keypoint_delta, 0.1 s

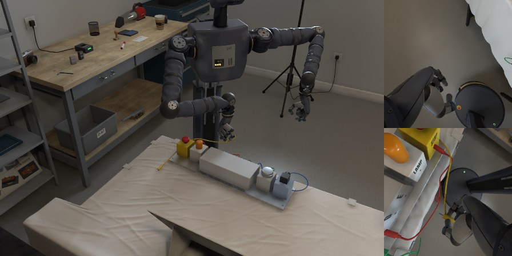R 196 1023 1424, 45 77 -46, -58 64 50, 0, tips 18 36 105, 19 56 107, 7 45 63, -10 43 56, -22 42 51. L 541 958 1554, -61 78 13, -73 -62 28, 11, tips 17 -29 106, 17 -66 108, 6 -43 74, -10 -40 66, -22 -39 60. Base. Camera 1081, 0 55 83, 100 0 0

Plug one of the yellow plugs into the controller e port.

R500500500499500500499500500t502519489i504482488m500500500r500500499l501499501 L500500500496497501503502499t500500500i500500500m500500500r500500500l500500500 B500500500
